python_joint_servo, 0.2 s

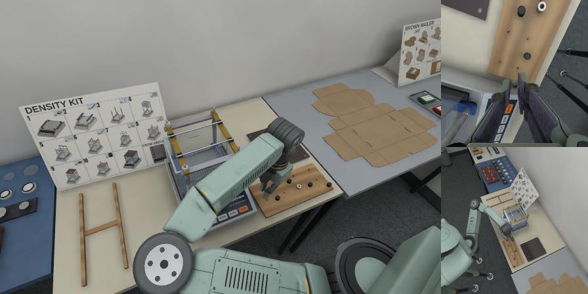R joints -52 102 70 136 67 95 0, 519 -98 908, 0 0 -100, -100 -5 0, 12. Torso joints 605. Base. Camera 325 251 1542, 50 -41 -76, -62 -79 1
arm.servo_j([-0.915, 1.788, 1.225, 2.375, 1.174, 1.650, 0.004])
arm.gripper.move(0.012)
torso.move(0.605)
base.move(0.000, 0.000, 0.000)

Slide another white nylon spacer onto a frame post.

arm.servo_j([-0.904, 1.847, 1.111, 2.264, 1.055, 1.729, 0.050])
arm.gripper.move(0.000)
